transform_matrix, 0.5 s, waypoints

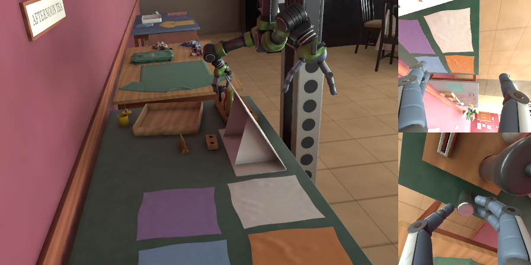R 205 -314 66, -1 0 -100, 85 53 -1, 38, tips 0 -28 145, 12 27 147, -12 27 147. L 66 556 343, 19 42 -89, -97 23 -9, 126, tips 0 75 145, 12 -74 147, -12 -74 147. Base. Camera 511 1633 743, -7 -90 -42, -99 11 -7
right matrix: -0.531 0.847 -0.006 0.205 0.847 0.531 -0.001 -0.314 0.002 -0.005 -1.000 0.066; gripper: 0.038; thumb: 0.000 -0.028 0.145; index: 0.012 0.027 0.147; middle: -0.012 0.027 0.147
left matrix: -0.167 -0.968 0.189 0.066 -0.875 0.234 0.424 0.556 -0.455 -0.094 -0.886 0.343; gripper: 0.126; thumb: 0.000 0.075 0.145; index: 0.012 -0.074 0.147; middle: -0.012 -0.074 0.147
base: 0.000 0.000 0.000

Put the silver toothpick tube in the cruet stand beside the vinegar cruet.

right matrix: -0.531 0.847 -0.005 0.206 0.847 0.531 -0.002 -0.315 0.001 -0.005 -1.000 0.067; gripper: 0.027; thumb: 0.000 -0.023 0.145; index: 0.012 0.021 0.147; middle: -0.012 0.022 0.147
left matrix: -0.168 -0.968 0.188 0.066 -0.875 0.234 0.424 0.556 -0.454 -0.094 -0.886 0.343
